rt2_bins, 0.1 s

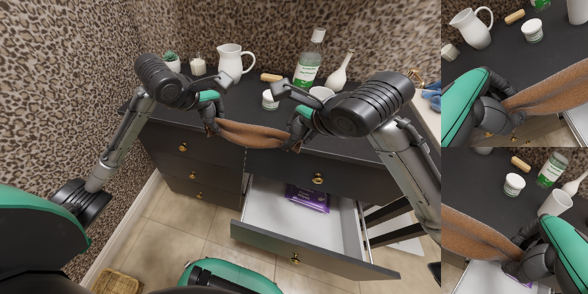R 458 -33 945, -1 20 -98, 100 -1 -1, 14, tips 18 30 125, 21 59 126, 4 59 126, -12 52 122, -27 53 109. L 459 151 948, 1 -21 -98, -100 -1 -1, 12, tips 18 -35 124, 21 -62 126, 4 -60 126, -12 -55 122, -27 -56 110. Base. Head 18 42. Camera 144 26 1266, 60 23 -77, 31 -95 -5

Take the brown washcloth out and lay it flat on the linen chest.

0 128 128 128 128 128 128 254 128 128 128 128 128 128 128 128 128 128 128 128 128 128 128 128 128 128 128 128 128 255 128 128 128 128 128 128 128 128 128 128 128 128 128 129 128 128 147 128 128 128
